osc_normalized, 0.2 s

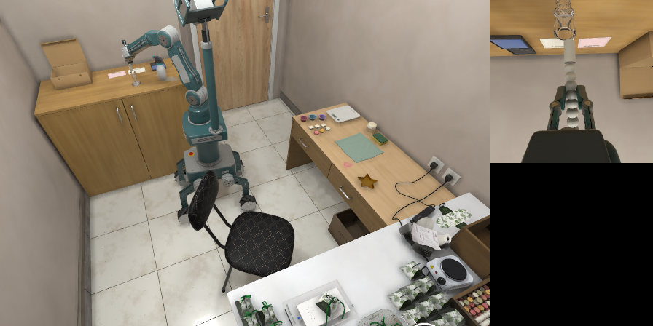R 433 -432 371, 21 -79 -58, 97 25 1, 16. Base. Camera 79 1562 1249, -16 -68 -72, -97 23 -1

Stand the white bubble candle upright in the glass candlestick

[-0.022, -0.008, 0.000, -0.012, 0.025, 0.024, 1.00, 0.000, 0.000, 0.000]
